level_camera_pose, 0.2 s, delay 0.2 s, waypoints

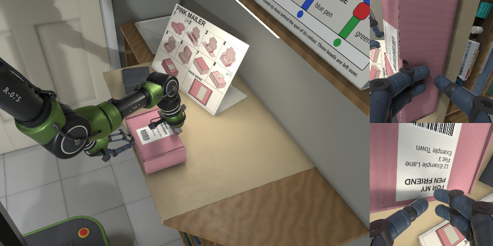R -44 864 873, -11 84 53, -59 -49 64, 7, tips 0 -13 145, 12 12 147, -12 11 147. L -190 927 831, 77 45 44, -40 89 -21, 7, tips 0 12 146, 12 -11 146, -12 -13 147. Base. Camera 961, 1 70 71, 100 -1 0
R489716468489584553441451564007t500500500i500500500m500500500 L452732458577545544460589479007t500500500i500500500m500500500 B500500500

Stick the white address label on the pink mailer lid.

R490718468487584553442450565000t500506498i500499500m500499500 L456732458578545544460589479021t500499499i500477506m500497501
